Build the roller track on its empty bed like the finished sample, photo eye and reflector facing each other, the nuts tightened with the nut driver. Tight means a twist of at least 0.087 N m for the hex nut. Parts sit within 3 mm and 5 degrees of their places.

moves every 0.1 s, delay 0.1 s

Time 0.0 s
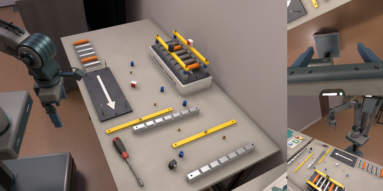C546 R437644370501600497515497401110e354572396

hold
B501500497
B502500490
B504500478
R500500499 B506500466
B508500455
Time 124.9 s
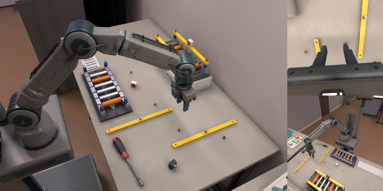C546 R548685411512599503545497411040e456597403

R555515466500502498500
R550519469500502498500
R534522479
R518521489
R506512497
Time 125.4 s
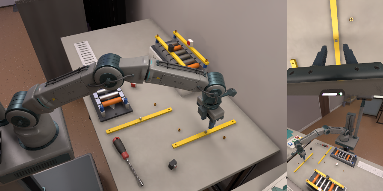C546 R572694396514599503542497409040e476622395

hold
R500501500
hold
hold
hold
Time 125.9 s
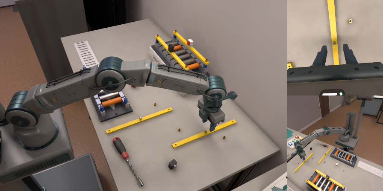C546 R572696396515599503542497409040e477624394

R500508501
R500518502
R500529502
R500532502501500500500
R500528501
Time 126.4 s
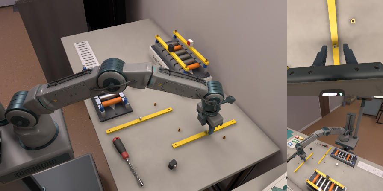C546 R572704396515599503542497409040e478626395

R500519500
R499508501
R499502501
hold
hold
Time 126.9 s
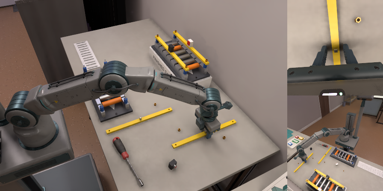C546 R572711397515599504542497409040e479629395

hold
R500500500500500500460
hold
hold
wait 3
R497489501500499500500
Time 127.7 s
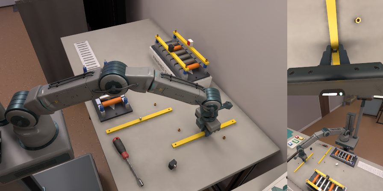C546 R572711397515599504542497409017e479629394

R493477504500497500500
R480464513500491500500
R466460523500484500500
R455460531499479500500
R449464534500476500500
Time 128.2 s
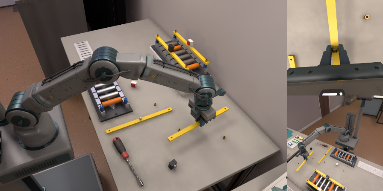C546 R563697403515599506556497417017e472616396

R445472536500474501500e459453509
R442476537500473501500
R441481539500473501500
R442484540500473501500
R442487541500473501500
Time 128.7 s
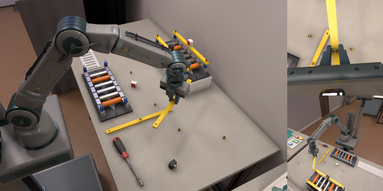C546 R534684422510599512587497451017e451592400

R441488542500472501500
R440490541500473500500
R441492540500473500500
R441494539500474501500
R441496539500474501500
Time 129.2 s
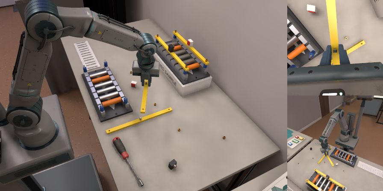C546 R503679442504599515600496497017e433580401

R441498538500475500500
R442501538500476500500
R445505537500479501500
R450510535500483501500
R465515524500490500500
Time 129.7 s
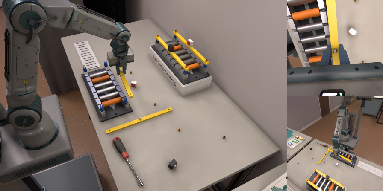C546 R473680461497599515593497537017e420576403

R482518513500496500500
R495513504
hold
hold
hold
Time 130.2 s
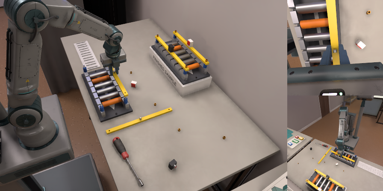C546 R466686466496599515590497543017e420576406

R501504501
R500508501501500500500
R499509501
R499508501
hold
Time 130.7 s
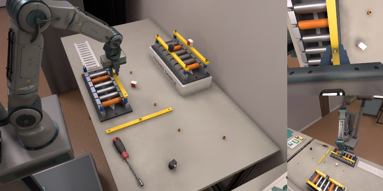C546 R466688466496599516590497542017e421577407

hold
hold
R500506501
R500511501
R500511501
R500508501
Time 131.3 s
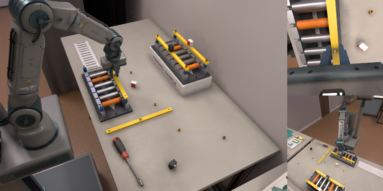C546 R466691466496599515590497543017e423577407

R500504501500500500500
hold
R500501501
hold
R500500500
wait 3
R500500500500500500515
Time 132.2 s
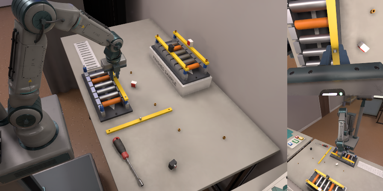C546 R466693466496599515590497543017e424578408

R500500500500500500511
hold
hold
hold
hold
R501490499500501500500
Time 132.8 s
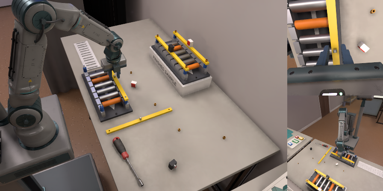C546 R466693466496599515590497543028e424578408

R504478496500505500500
R512467483499517499500
R521465468497530499512
R529475455496540500500
R532489450496545501500
